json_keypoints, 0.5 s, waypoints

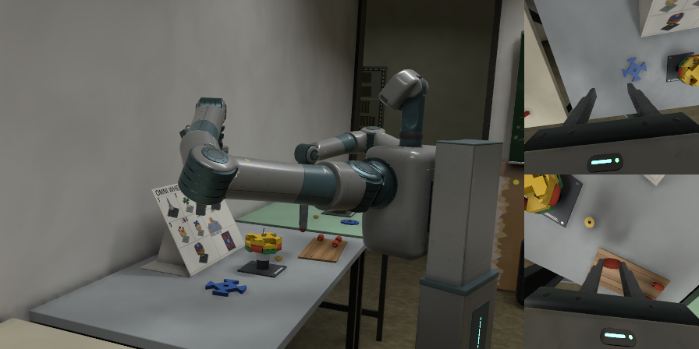R 513 -119 118, 0 0 -100, 69 -72 0, 39. L 400 444 263, 0 0 -100, 34 -94 0, 75. Base. Camera -627 1360 540, 67 -73 -13, -73 -68 4
{"right": {"points": [512.6, -118.7, 238.1, 492.4, -97.7, 118.1, 533.0, -140.5, 118.2]}, "left": {"points": [400.3, 444.4, 383.0, 416.7, 399.8, 263.1, 384.1, 488.5, 262.9]}, "base": [0.0, 0.0, 0.000]}

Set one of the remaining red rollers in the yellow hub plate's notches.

{"right": {"points": [481.7, 24.2, 282.2, 460.2, 36.8, 162.3, 502.5, 11.9, 162.1]}, "left": {"points": [400.2, 444.8, 382.8, 416.6, 400.1, 262.9, 384.0, 488.9, 262.7]}, "base": [-0.2, 0.1, 0.000]}
